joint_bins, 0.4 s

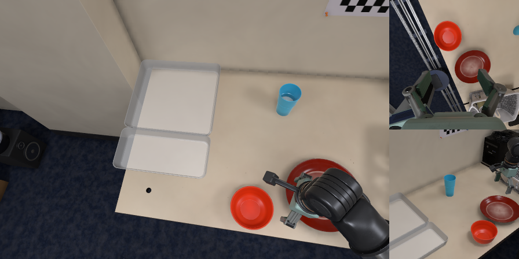R joints -51 111 92 92 -1 -103 158, 448 490 340, 9 10 -99, 95 -30 6, 96. Torso joints 587. Base. Camera 311 647 1069, 39 16 -91, 15 -98 -11

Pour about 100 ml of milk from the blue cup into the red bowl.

153 117 127 127 140 164 116 255 128 128 128 128
